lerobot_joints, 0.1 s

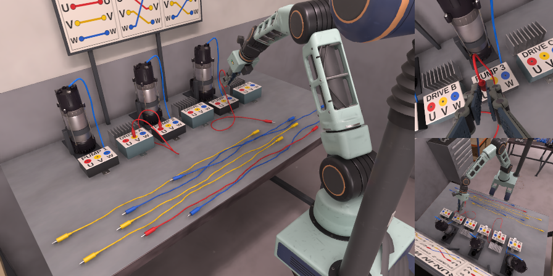R joints 17 30 -8 88 33 28 -38, 699 -227 161, 63 -6 -78, -15 -99 -5, 11. Torso joints 244. Base. Camera -204 596 715, 65 -51 -56, -63 -77 -4
{"j1.pos": 17.2, "j2.pos": 30.5, "j3.pos": -8.2, "j4.pos": 87.7, "j5.pos": 33.2, "j6.pos": 28.0, "j7.pos": -37.9, "grip.pos": 8, "t1.pos": 243.8, "forward.pos": 0.0, "left.pos": 0.0, "turn_left.pos": 0.0}

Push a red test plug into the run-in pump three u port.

{"j1.pos": 19.3, "j2.pos": 35.4, "j3.pos": -2.0, "j4.pos": 87.9, "j5.pos": 36.1, "j6.pos": 18.6, "j7.pos": -44.9, "grip.pos": 0, "t1.pos": 243.8, "forward.pos": 0.0, "left.pos": 0.2, "turn_left.pos": 0.0}
